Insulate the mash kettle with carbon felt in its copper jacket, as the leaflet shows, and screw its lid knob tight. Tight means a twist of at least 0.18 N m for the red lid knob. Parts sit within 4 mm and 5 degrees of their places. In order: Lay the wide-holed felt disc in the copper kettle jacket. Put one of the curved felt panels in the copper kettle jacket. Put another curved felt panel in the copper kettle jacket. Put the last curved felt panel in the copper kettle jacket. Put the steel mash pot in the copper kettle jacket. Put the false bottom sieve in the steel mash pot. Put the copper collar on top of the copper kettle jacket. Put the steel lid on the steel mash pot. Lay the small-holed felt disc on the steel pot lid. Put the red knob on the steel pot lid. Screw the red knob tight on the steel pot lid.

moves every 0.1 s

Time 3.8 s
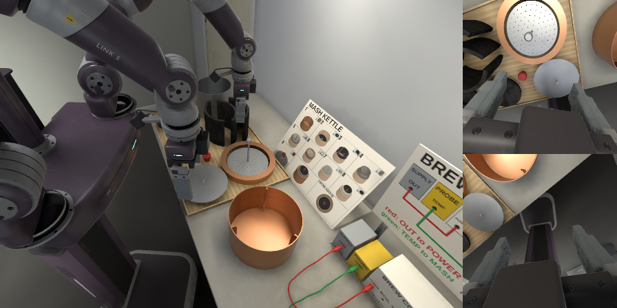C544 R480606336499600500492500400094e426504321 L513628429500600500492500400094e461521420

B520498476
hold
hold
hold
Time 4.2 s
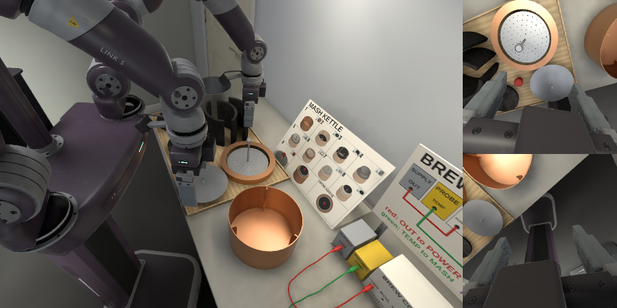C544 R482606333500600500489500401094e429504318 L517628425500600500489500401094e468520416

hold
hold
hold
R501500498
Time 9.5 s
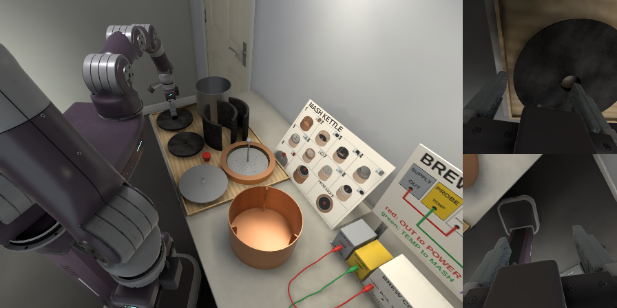C544 R471617282500600500489500401094e431506301 L424693531500600499527499404094e422583485

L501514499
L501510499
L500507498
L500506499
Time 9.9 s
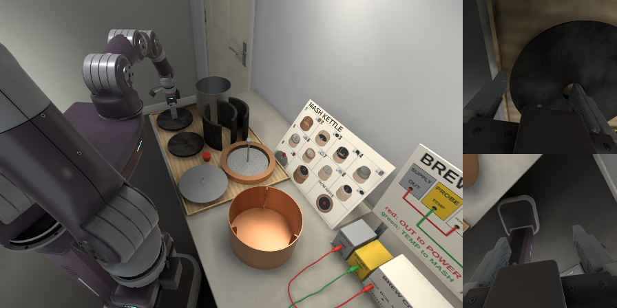C544 R471617282500600500489500401094e431506301 L424698531500600500527500404094e422588484

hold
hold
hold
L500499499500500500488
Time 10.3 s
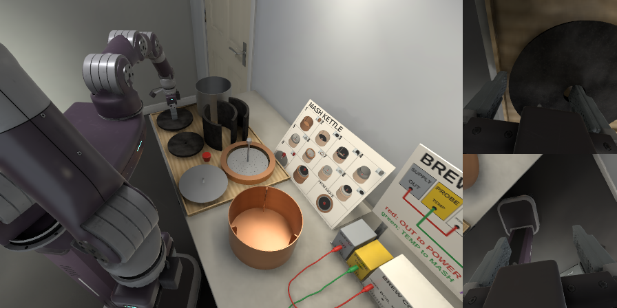C544 R471617282500600500489500401094e431506301 L424698531500600500527500404094e422589484

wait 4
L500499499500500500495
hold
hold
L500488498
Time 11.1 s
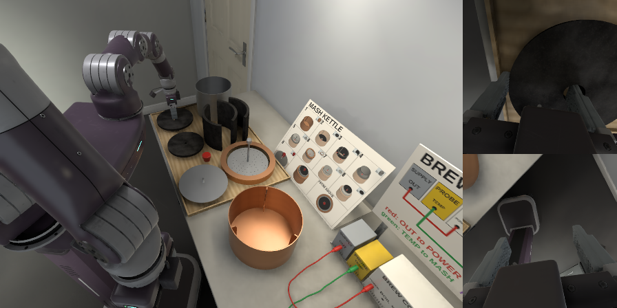C544 R471617282500600500489500401094e431506301 L424698531500600500527500404085e422589484

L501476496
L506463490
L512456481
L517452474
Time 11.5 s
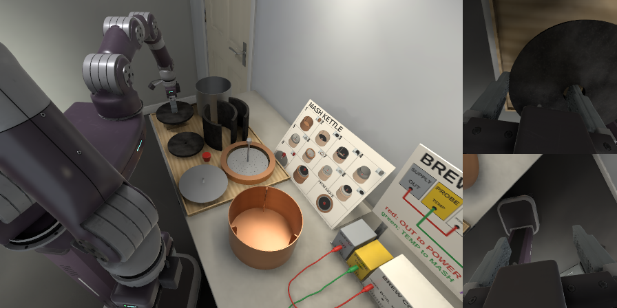C544 R471617283500600500489500401094e431506301 L427685527500600501527501404085e424573484

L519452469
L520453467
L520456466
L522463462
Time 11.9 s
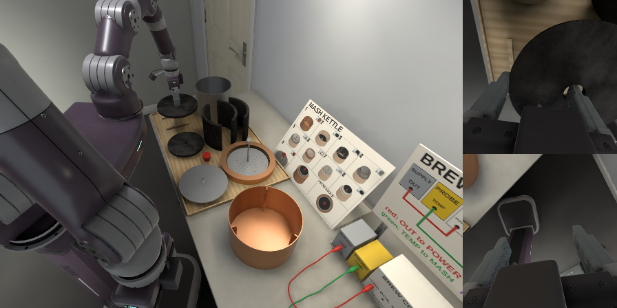C544 R471617282500600500489500401094e431506301 L435666514500600501527501404085e429550476

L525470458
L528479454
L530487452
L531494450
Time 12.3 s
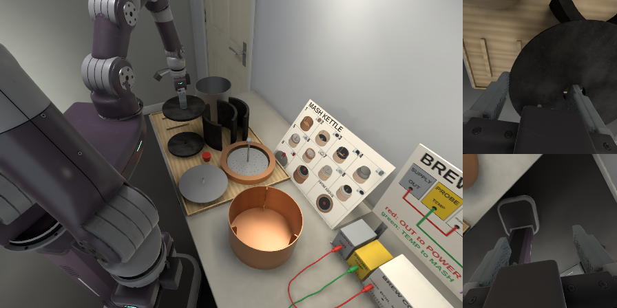C544 R471617282500600500489500401094e431506301 L447657493499600501527501404085e437537466

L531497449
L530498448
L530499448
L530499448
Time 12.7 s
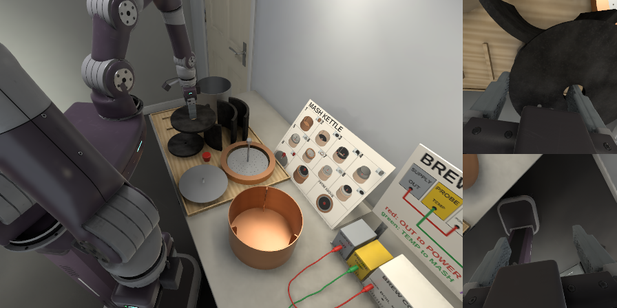C544 R471617282500600500489500401094e431506301 L460657472499600500527501404085e448533456

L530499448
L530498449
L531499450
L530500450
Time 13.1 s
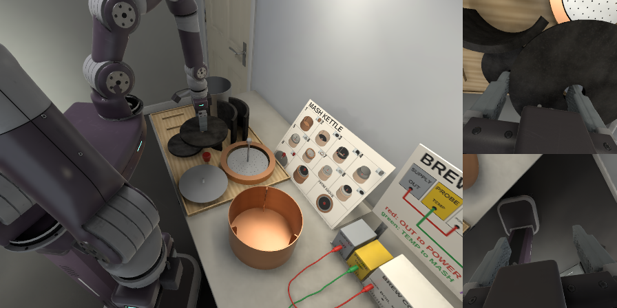C544 R471617282500600500489500401094e431506301 L473657451499600500527501404085e460531443

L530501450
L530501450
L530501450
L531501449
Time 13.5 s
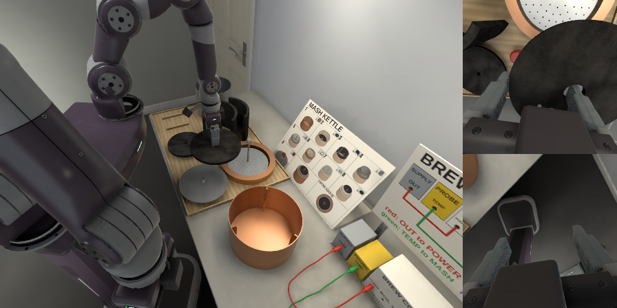C544 R471617282500600500489500401094e431506302 L483657433499600500527501404085e470532428

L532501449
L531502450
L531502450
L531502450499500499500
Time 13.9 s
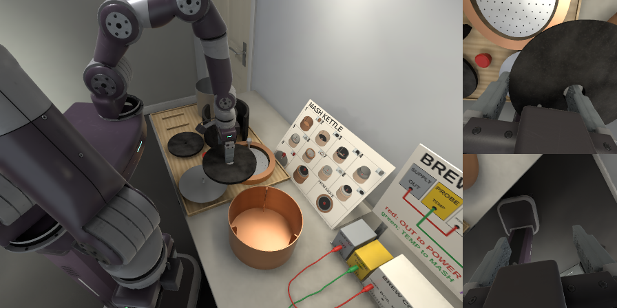C544 R471617282500600500489500401094e431506301 L498659410499600501527501404085e477534411

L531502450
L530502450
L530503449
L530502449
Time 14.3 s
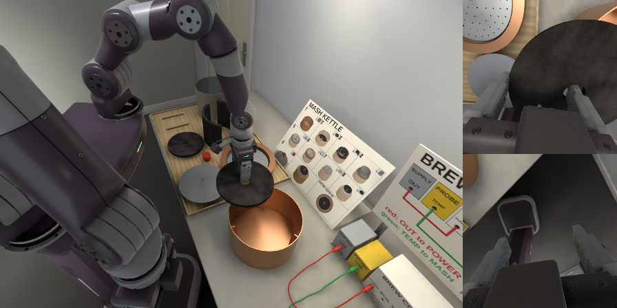C544 R471617282500600500489500401094e431506302 L511660389500600501527501404085e481539396

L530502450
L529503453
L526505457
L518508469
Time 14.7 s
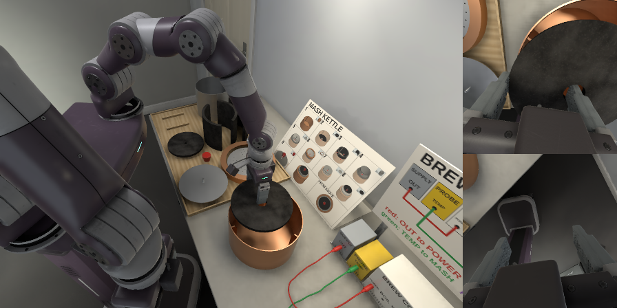C544 R471617282500600500489500401094e431506302 L522662370499600501527501404085e484546384

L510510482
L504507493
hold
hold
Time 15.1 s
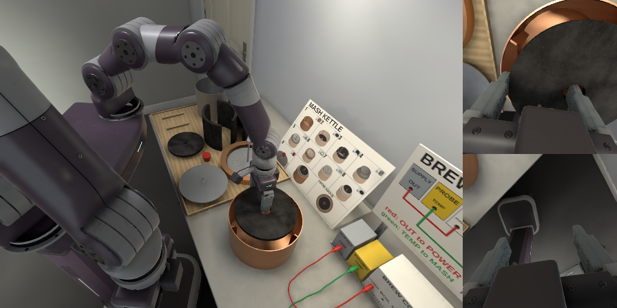C544 R471617282500600500489500401094e431506302 L524665367500600500527500404085e486551381

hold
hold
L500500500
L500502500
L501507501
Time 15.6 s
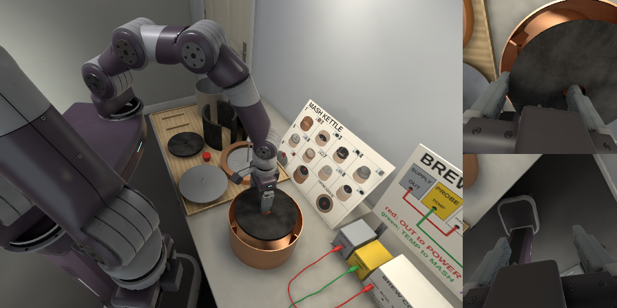C544 R471617282500600500489500401094e431506301 L524665367500600500527500404085e486551381

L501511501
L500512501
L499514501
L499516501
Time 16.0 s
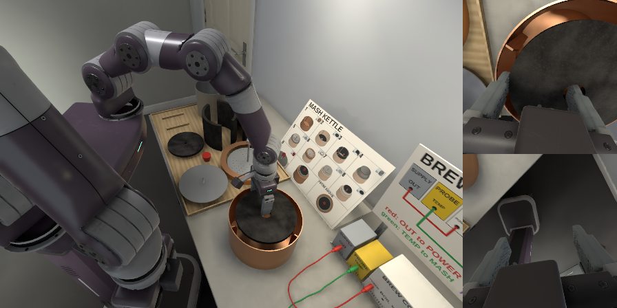C544 R471617282500600500489500401094e431506301 L525671367500600500527500404085e487556381

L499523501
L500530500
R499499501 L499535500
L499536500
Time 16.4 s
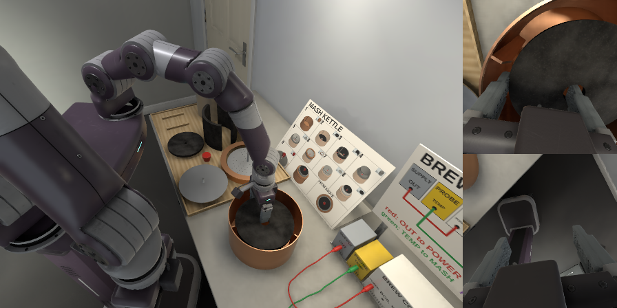C544 R471617282500600500489500401094e431506302 L525683367499600500527500404085e490567380

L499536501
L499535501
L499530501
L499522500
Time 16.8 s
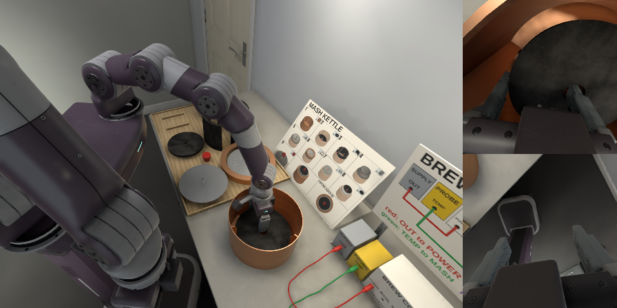C544 R471617282500600500489500401094e431506302 L525698367499600500527500404085e491581379

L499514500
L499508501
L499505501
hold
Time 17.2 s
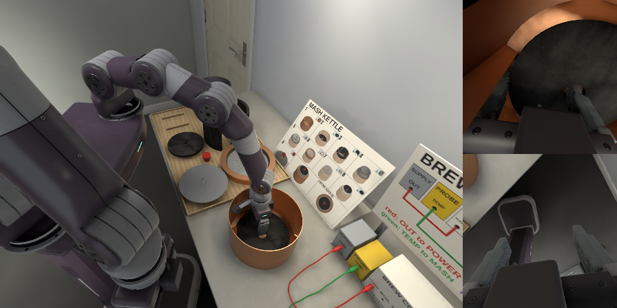C544 R471617282500600500489500401094e431506302 L525702367500600500527500404085e491585379

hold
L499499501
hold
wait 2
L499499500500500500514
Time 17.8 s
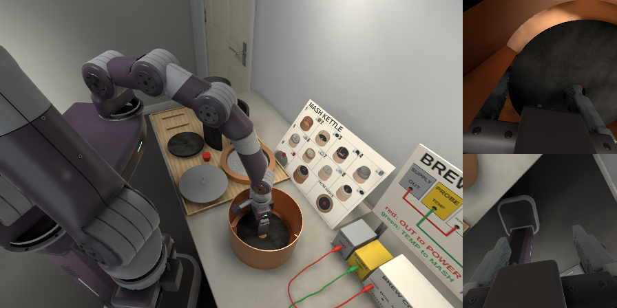C544 R471617282500600500489500401094e431506302 L525702367500600500527500404085e491585379

L499500500500500500503
hold
hold
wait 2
L499499501
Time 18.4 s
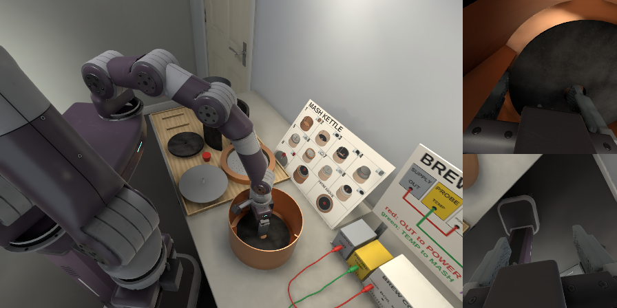C544 R471617282500600500489500401094e431506302 L525703367500600500527500404088e491585379

L498491501
L499480501
L500465500
L500453500
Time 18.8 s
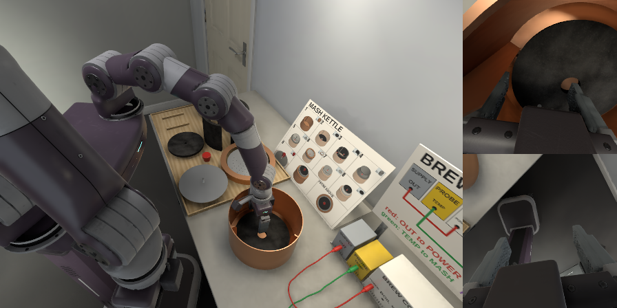C544 R471617282500600500489500401094e431506302 L525695367500600500527499404088e491577379

L499445500
L499442501
L498440502
L497442504500499501460
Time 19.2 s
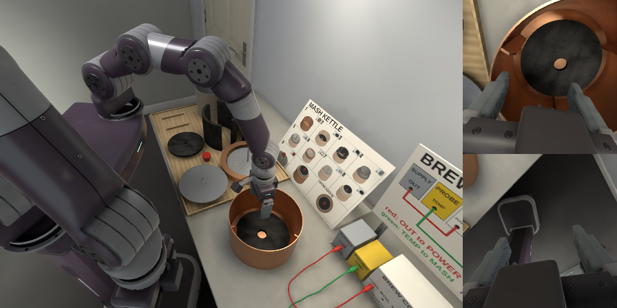C544 R471617282500600500489500401094e431506302 L524671367501600499527499404088e487556381

L491452518500492501460
L484465535500484501460
L479480547501479501489
L477490553501476501500
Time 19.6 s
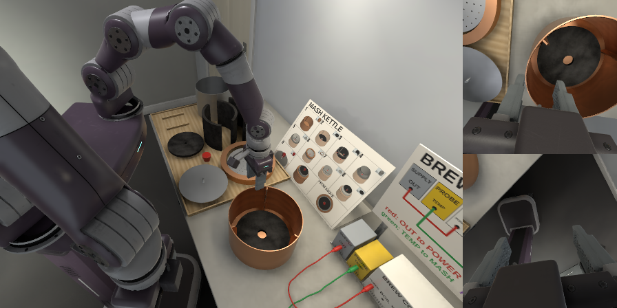C544 R471617282500600500489500401094e431506301 L519656379501600499545499411044e482540389

L476496555500475501500
L476497555500475501500
L476497555501475501500
L475496554501474500500
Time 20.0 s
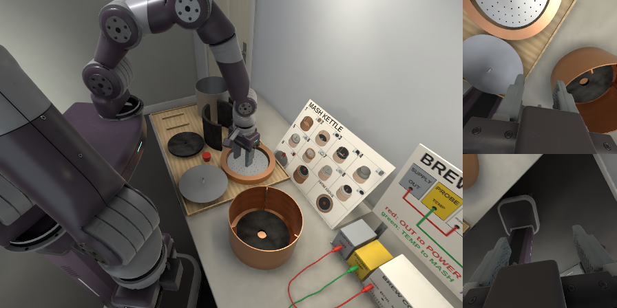C544 R471617282500600500489500401094e431506301 L510655401500600499574499432044e479535403

L474496554501474500500
L475496554501475501500
L475496553501475501500
L476496553501475501500
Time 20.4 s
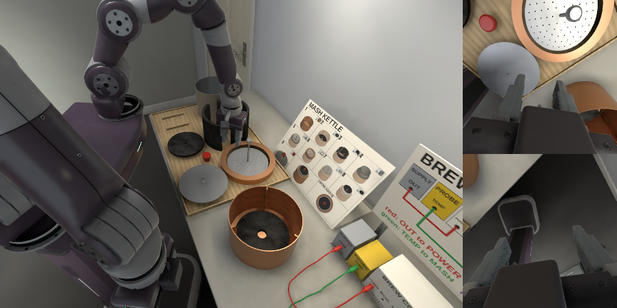C544 R471617282500600500489500401094e431506301 L501653424500600499593499463044e474531418

L476495554501474500500
L475495554501474500500
L474495554501475501500
L474496554501475501500
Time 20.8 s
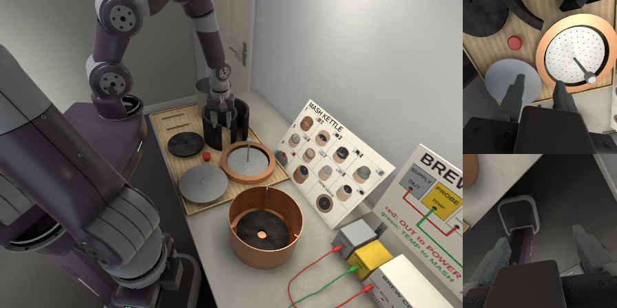C544 R471617282500600500489500401094e431506301 L492652443501600499600499495044e467530433

L475496552501476501500
L477496548501477500500
L482497537501482501500
L487498526501487501500
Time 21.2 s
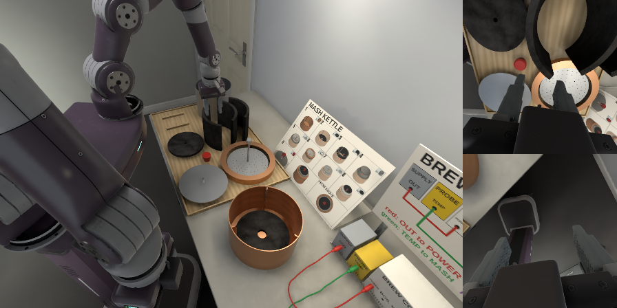C544 R471617282500600500489500401094e431506301 L483650464501600499596500528044e460530445

L493498514
L497498505501498500500
L499499501501499500500
L499499500
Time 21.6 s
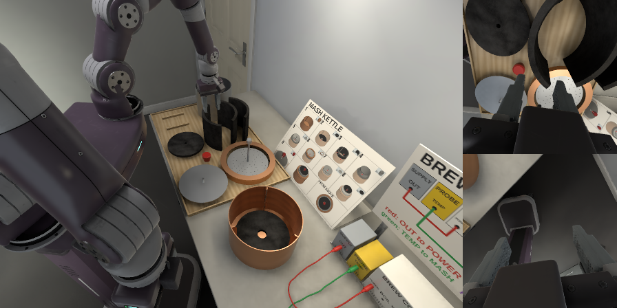C544 R471617282500600500489500401094e431506301 L481650469500600500594500535044e458530447

hold
hold
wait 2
L498499500
hold
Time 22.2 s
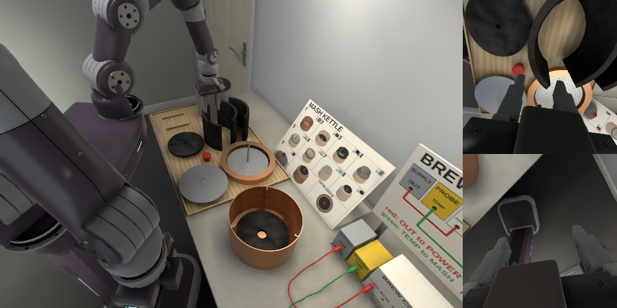C544 R471617282500600500489500401094e431506301 L481650469500600500593500536044e458530447

hold
L493506504
L487514510
L482523516
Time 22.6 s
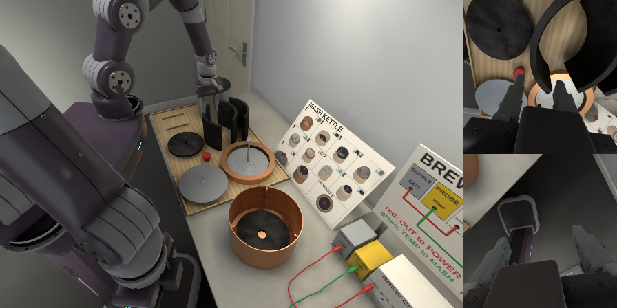C544 R471617282500600500489500401094e431506301 L478653471500600500593500536044e458533449

L479527519
L481528516
L487525510
L493521504
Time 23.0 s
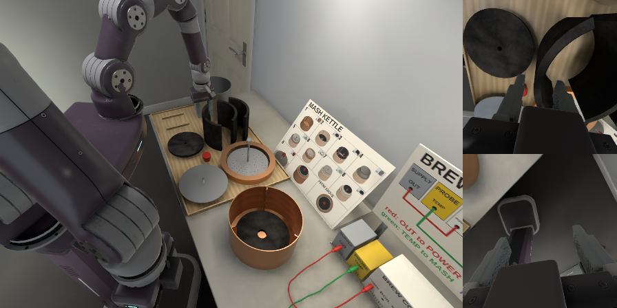C544 R471617282500600500489500401094e431506301 L472663478500600499593500536044e457542458

L498515500
L499508499
L499502499
hold
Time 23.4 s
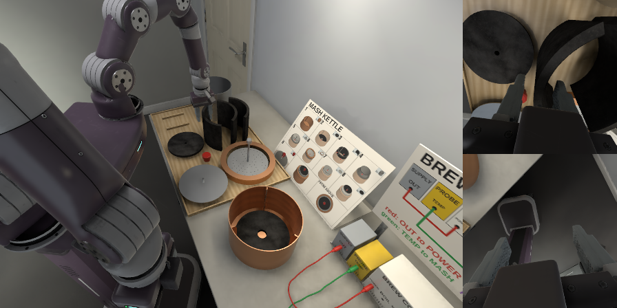C544 R471617282500600500489500401094e431506301 L471669478500600500593500536044e457546460

L499499499500500500465
hold
hold
hold
